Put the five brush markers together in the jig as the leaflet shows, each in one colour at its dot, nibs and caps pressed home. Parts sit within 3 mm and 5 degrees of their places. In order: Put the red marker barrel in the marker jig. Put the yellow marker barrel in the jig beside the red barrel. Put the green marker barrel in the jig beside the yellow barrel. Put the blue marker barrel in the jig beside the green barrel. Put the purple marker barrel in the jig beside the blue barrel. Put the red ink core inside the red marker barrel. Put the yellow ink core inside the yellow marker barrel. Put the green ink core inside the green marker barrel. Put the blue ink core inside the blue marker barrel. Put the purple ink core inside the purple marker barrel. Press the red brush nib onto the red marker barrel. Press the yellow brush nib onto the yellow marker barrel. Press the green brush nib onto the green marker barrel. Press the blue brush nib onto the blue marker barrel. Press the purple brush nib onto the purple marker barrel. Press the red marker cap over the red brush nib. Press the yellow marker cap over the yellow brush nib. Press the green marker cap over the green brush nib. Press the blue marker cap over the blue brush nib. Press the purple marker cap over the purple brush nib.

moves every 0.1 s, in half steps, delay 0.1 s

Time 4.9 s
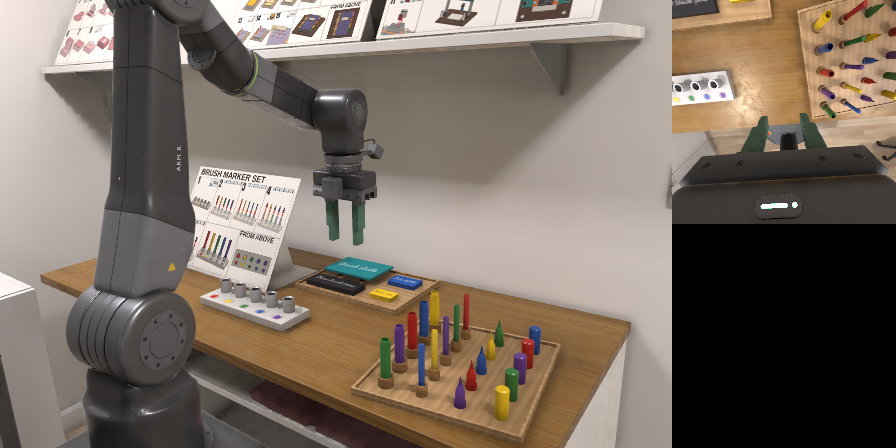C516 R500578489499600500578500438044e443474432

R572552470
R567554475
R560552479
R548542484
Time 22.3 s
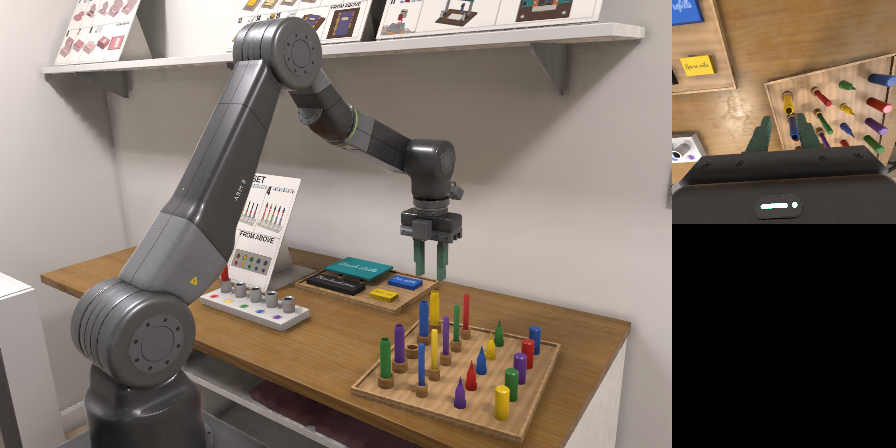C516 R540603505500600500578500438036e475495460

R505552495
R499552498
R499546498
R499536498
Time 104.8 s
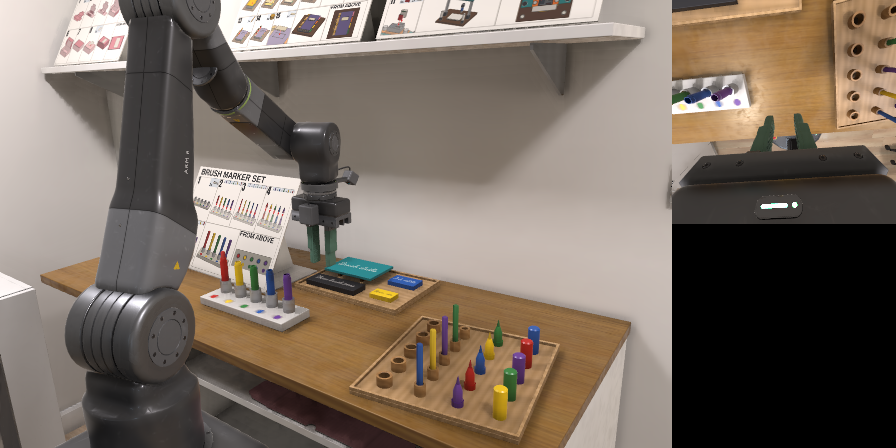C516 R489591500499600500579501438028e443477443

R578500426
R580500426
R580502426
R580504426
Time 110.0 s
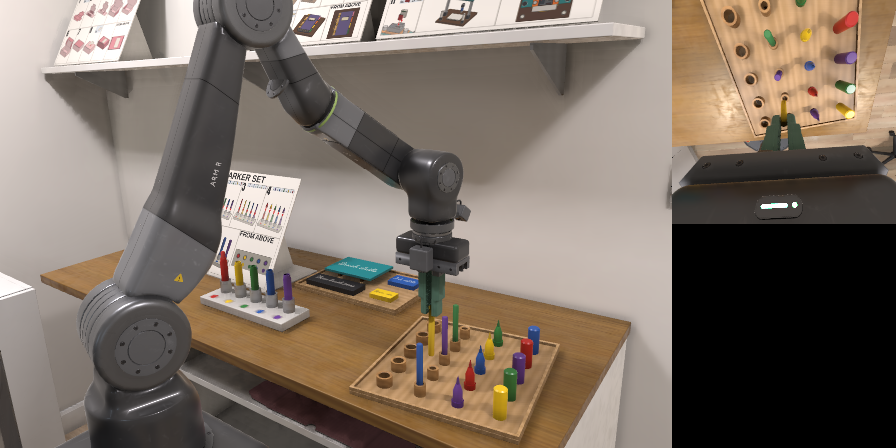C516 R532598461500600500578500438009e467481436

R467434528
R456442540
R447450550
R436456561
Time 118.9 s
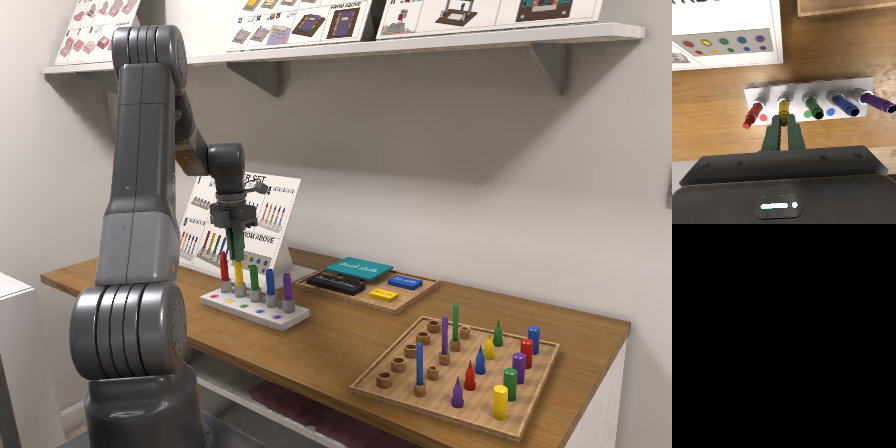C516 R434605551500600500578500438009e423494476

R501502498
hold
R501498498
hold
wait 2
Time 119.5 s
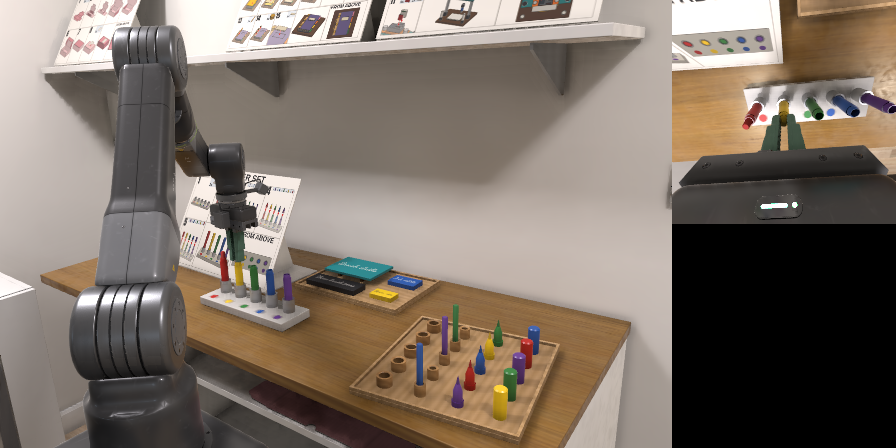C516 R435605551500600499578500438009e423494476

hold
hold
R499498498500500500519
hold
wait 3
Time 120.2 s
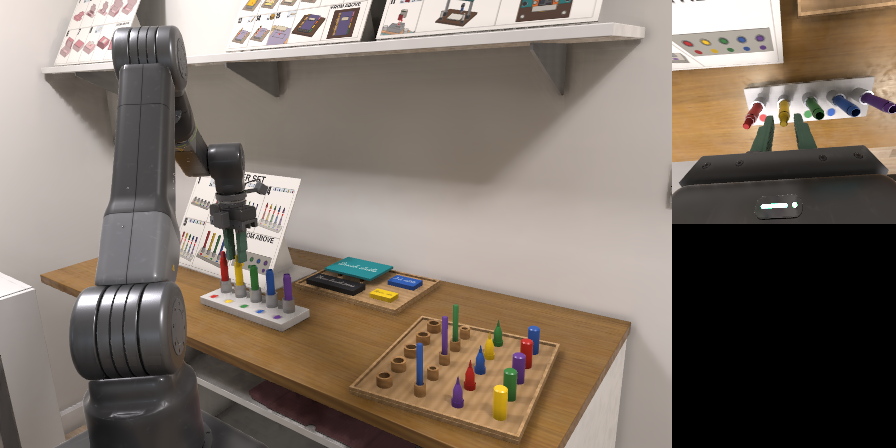C516 R434605551500600499578500438028e423494476

hold
R501490496
R501480496
R503468497
R505462495
R516462488
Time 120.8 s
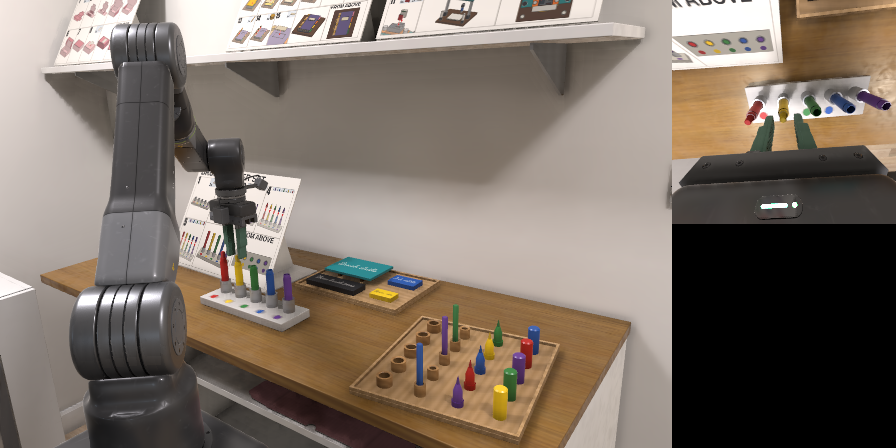C516 R435601551500600499578500438028e423493475

R530466479
R546470469
R558474462
R570480455
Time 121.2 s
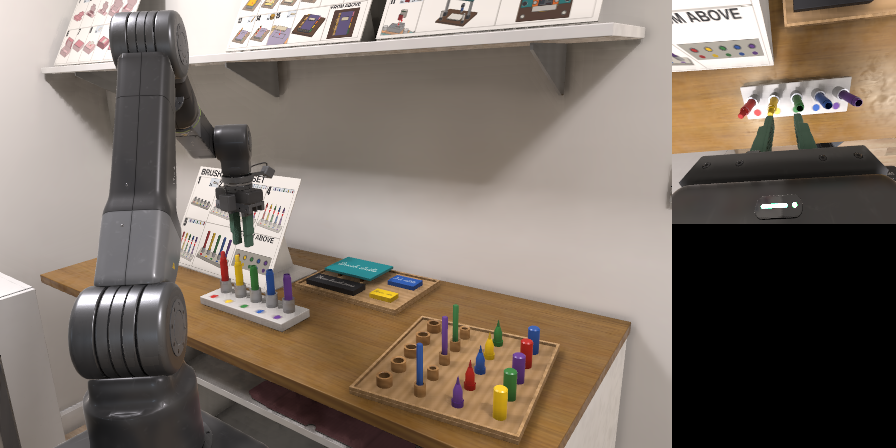C516 R441594547500600499578500438028e426489469

R580486449
R587492445
R592494442
R594496443
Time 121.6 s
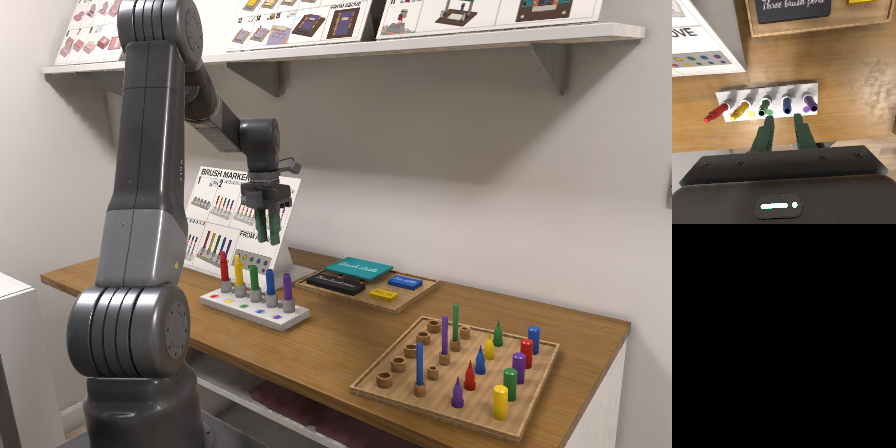C516 R458591537499600500578500438028e434484462

R594496443501500498500
R592500442
R592500442
R594500445
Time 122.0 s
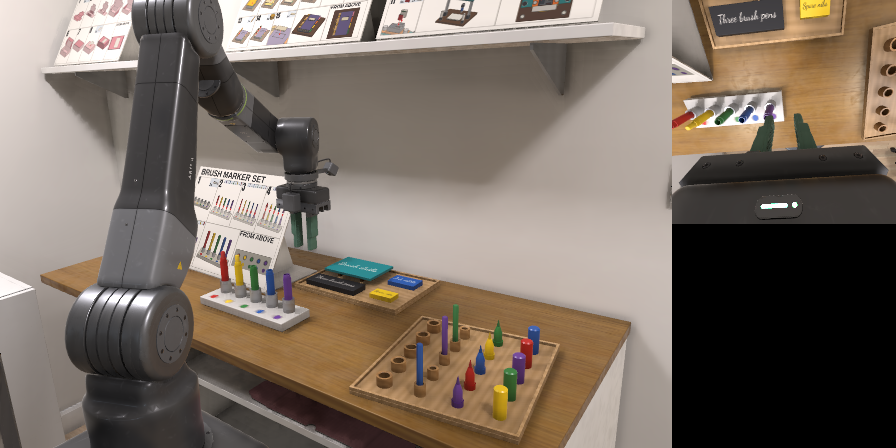C516 R479591525500600500579500438028e442482457

R594500445
R592498444
R590498444
R590498444
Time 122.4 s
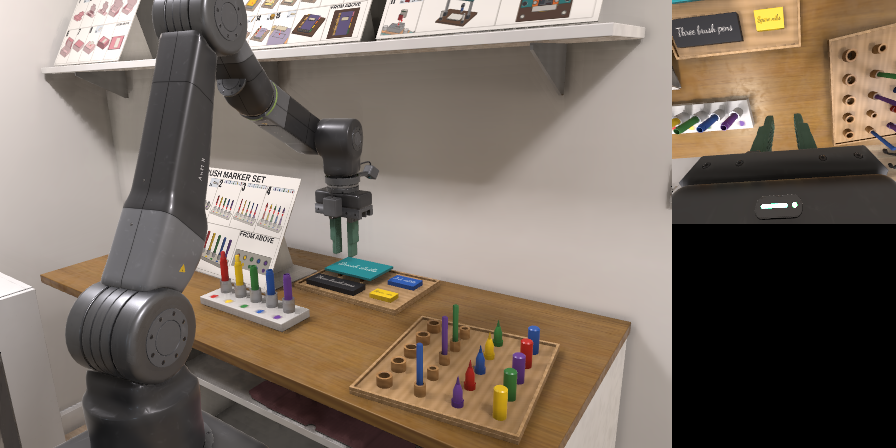C516 R500591513500600500579500438028e451482453

R590496444
R590498444
R592500442
R588502443
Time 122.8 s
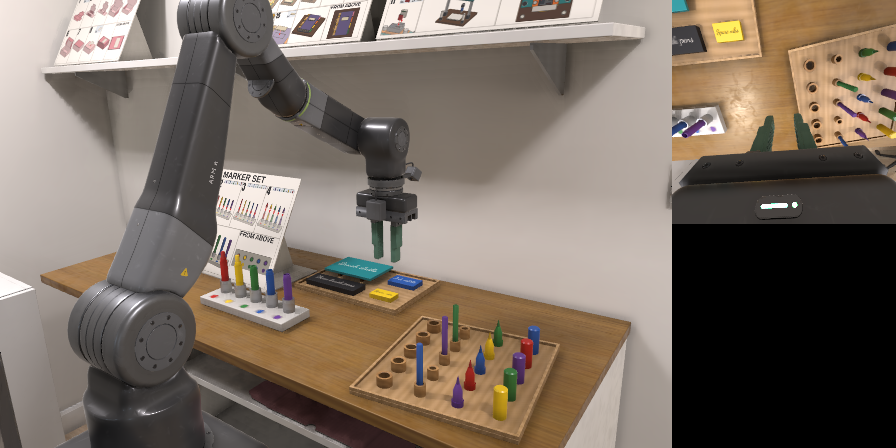C516 R520591501500600500579500438028e460483450

R581506445
R571514451
R563520457
R548524467
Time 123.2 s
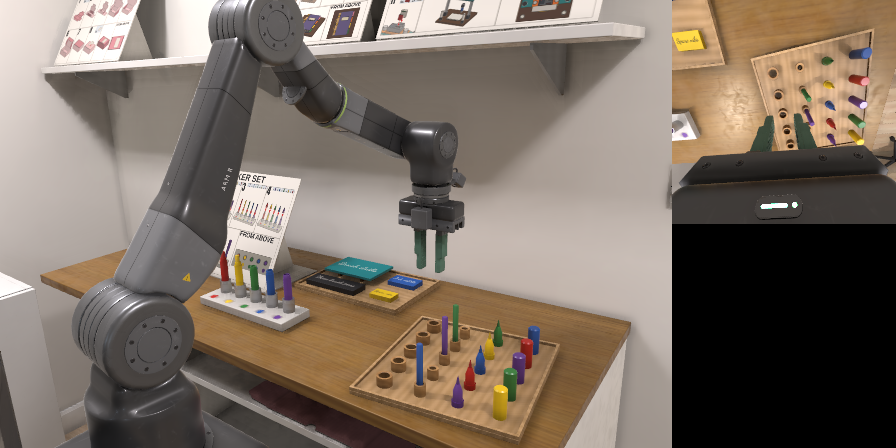C516 R539593489500600500579500438028e470487448

R533530478
R518536488
R508542494
R502544494
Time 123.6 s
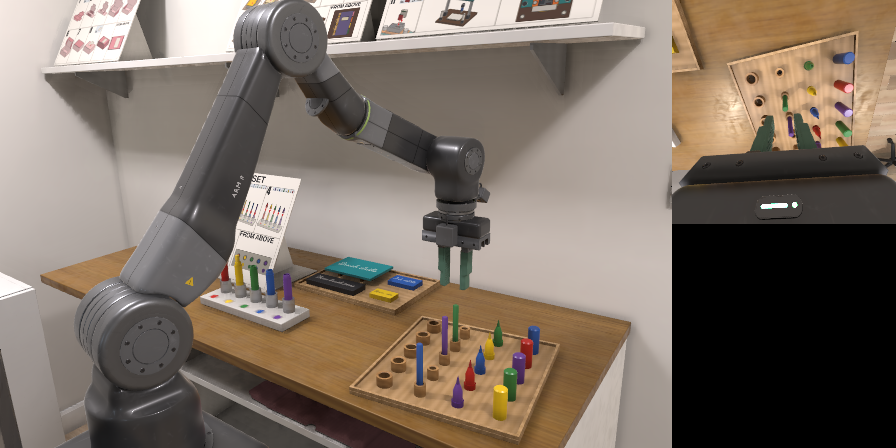C516 R547600484500600500579500438028e477491449

R501542496
R499534498
R498524499
R498512499
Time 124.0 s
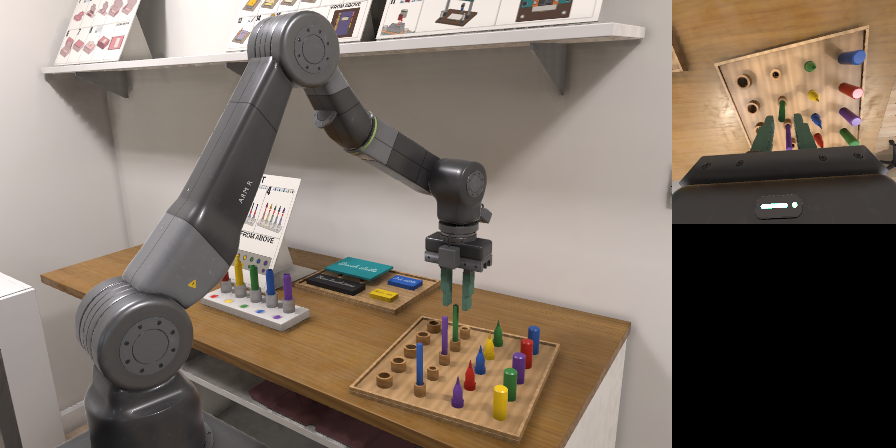C516 R548609483500600500579500438028e481494451

hold
hold
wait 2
R496498501
hold
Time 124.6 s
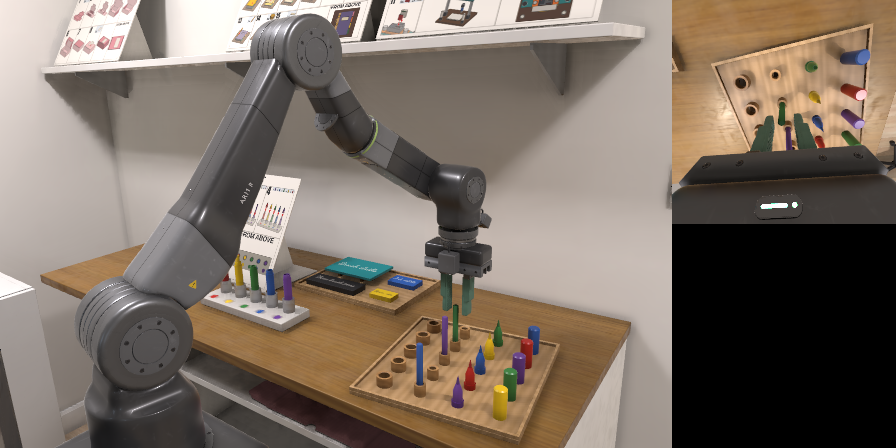C516 R548611483500600500579500438028e482495452

hold
R498498499
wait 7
R499498502500500500495
hold
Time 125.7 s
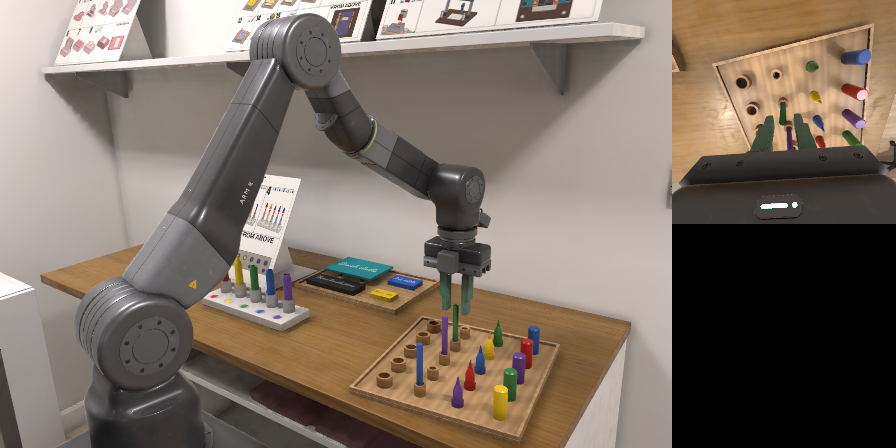C516 R548611484500600500579500438028e482495452

R499500502
R498500499500500500495
R498498499
R498498499500500500495
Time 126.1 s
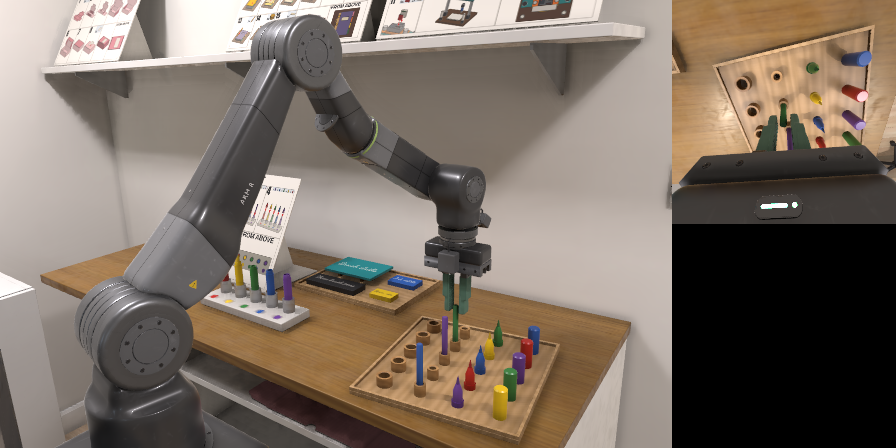C516 R548611484500600500579500438018e482495452

R498498499
R498498499500500500496
hold
R498498499500500500497
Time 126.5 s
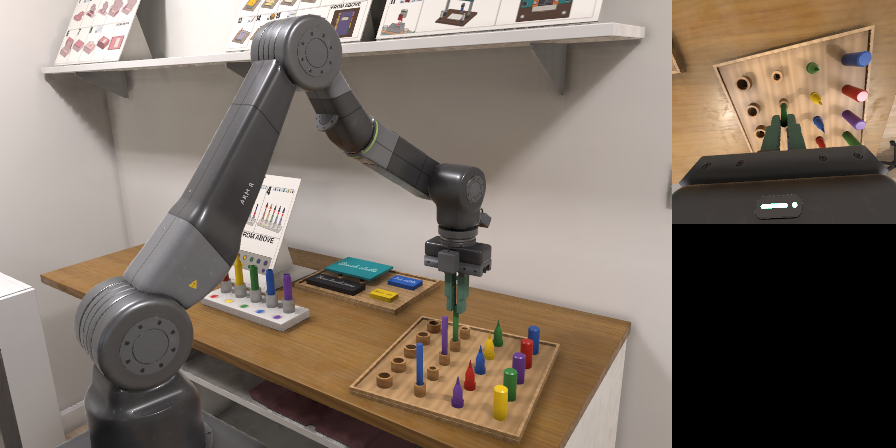C516 R548611484500600500579500438010e482495452

R498490499
R498480499
R498466499
R496456499
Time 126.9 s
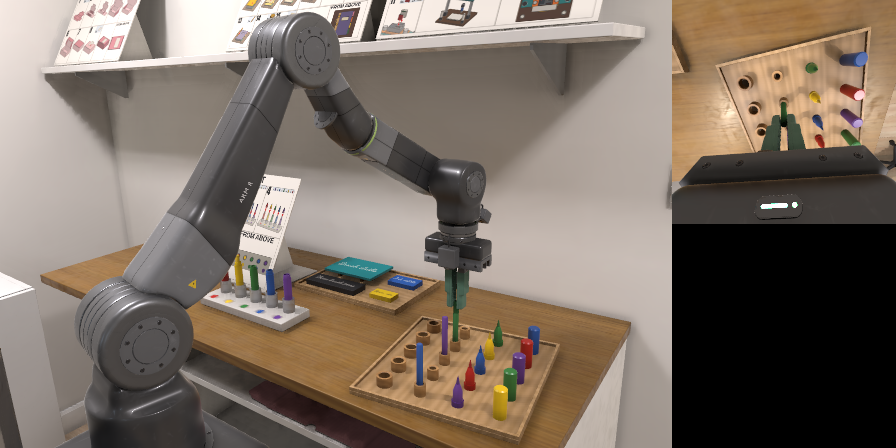C516 R548608484500600500579500438009e481494452

R493444504
R485434510
R474432518
R465436522
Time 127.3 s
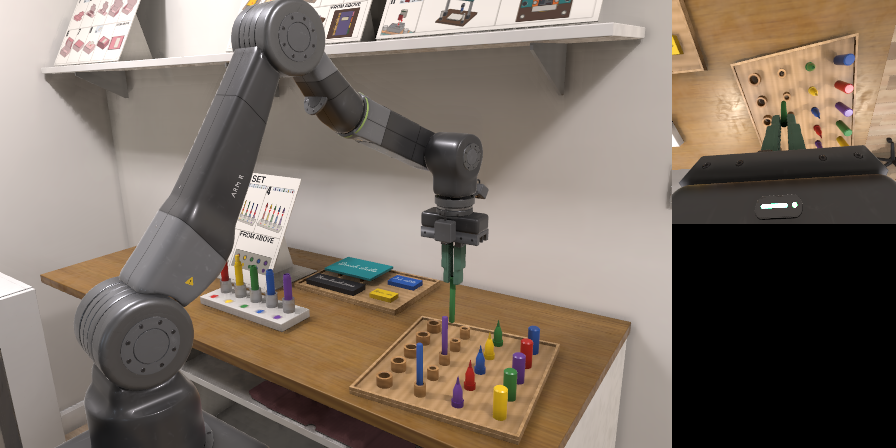C516 R546595486500600500579500438009e476490449

R451442526
R440450531
R424458542
R416464550
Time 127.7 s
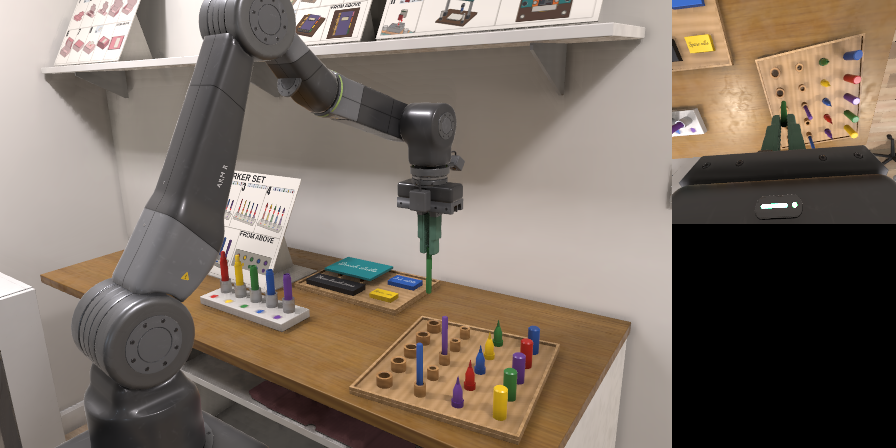C516 R534583493500600499578500438009e466484446

R409470552
R405478551
R405486553
R407490553
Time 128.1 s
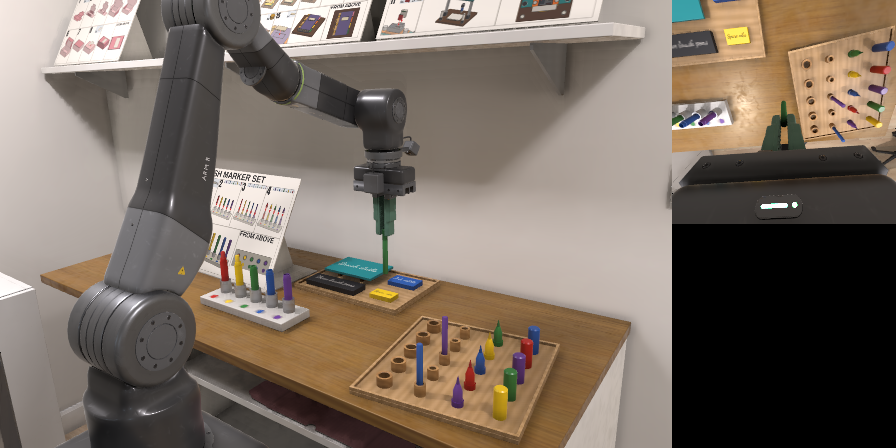C516 R514577504500600499578499438009e455480446

R407496552
R405500551
R406502549
R406502549
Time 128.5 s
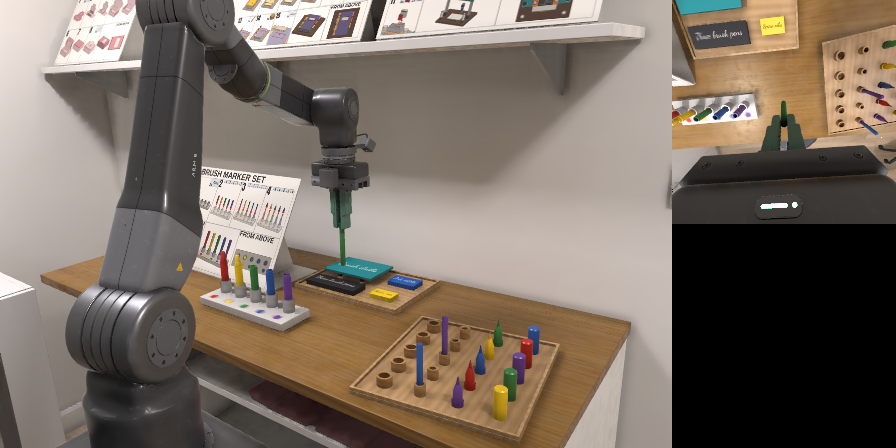C516 R494577516500600499578499438009e446479448

R405500551
R405498553
R405498553
R407498552
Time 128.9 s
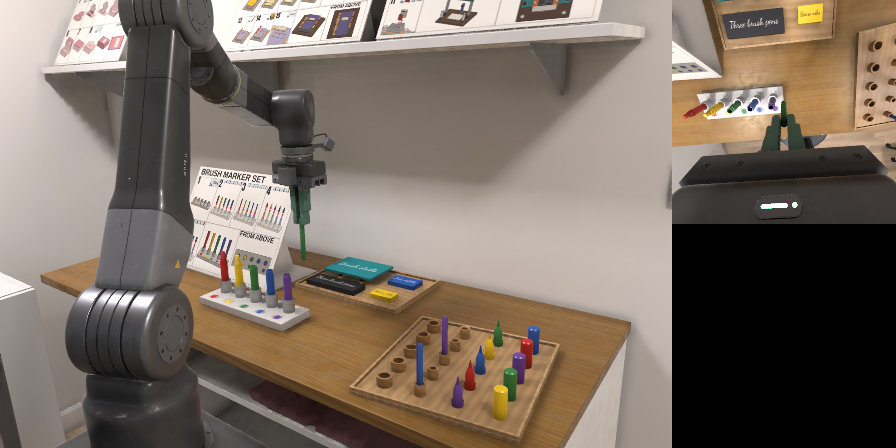C516 R473577528500600499578499438009e439479451

R412498549
R420502544
R431506539
R442510530
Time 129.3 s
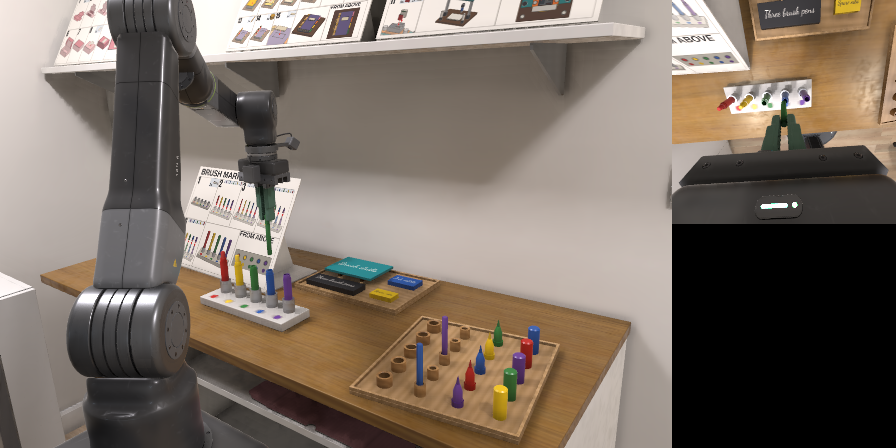C516 R454578539500600499578499438009e432481457

R455512521
R467514514
R483518508
R495516503
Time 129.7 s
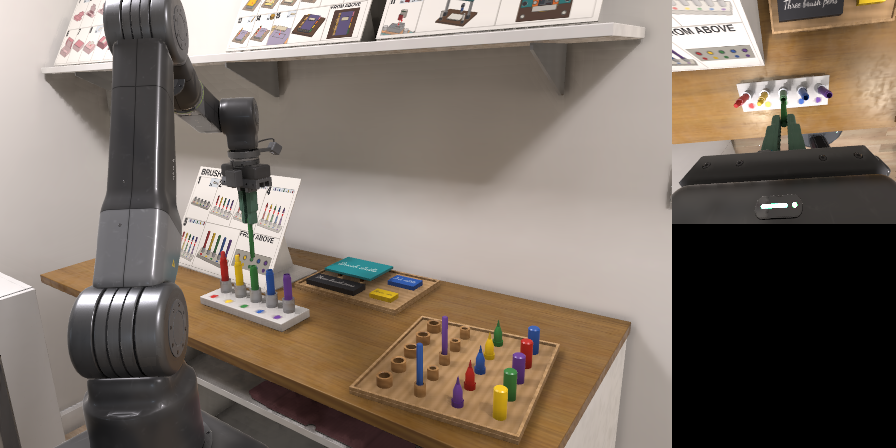C516 R445581544500600499579499438009e428484461

R500508500
hold
R501500496
hold
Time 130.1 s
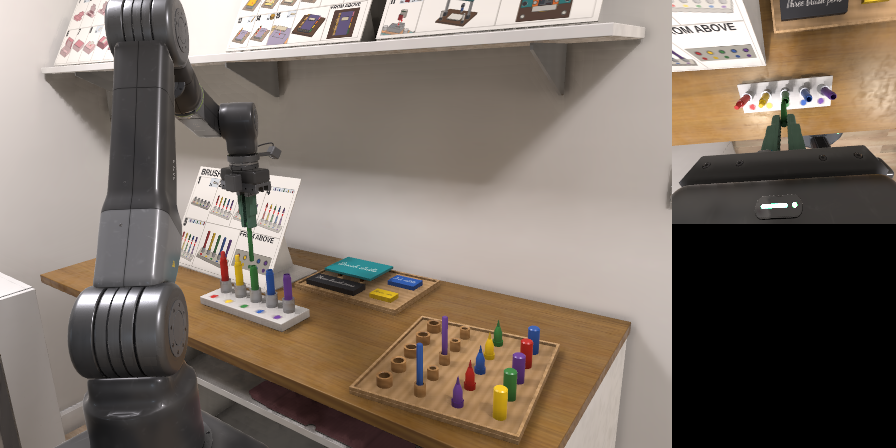C516 R444583544500600499579500438009e428485463

hold
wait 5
R500500494
R502502492
R502502494
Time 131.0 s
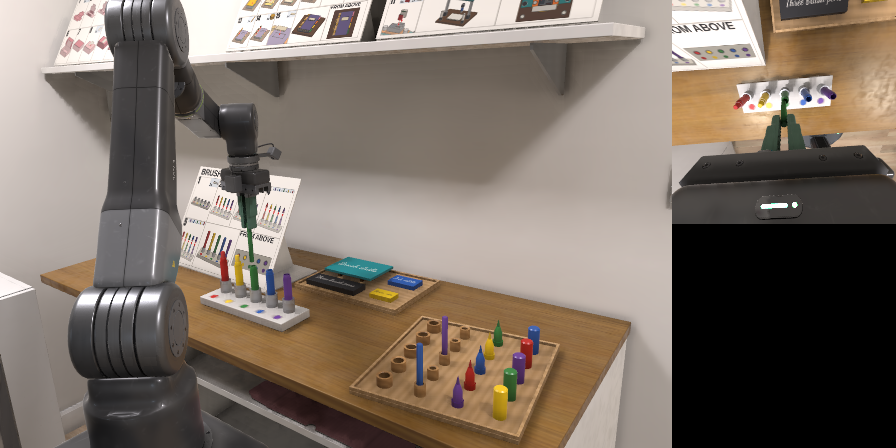C516 R444584544500600499579500438009e428484463

R502502494
R501502496
R501502498
R501502498
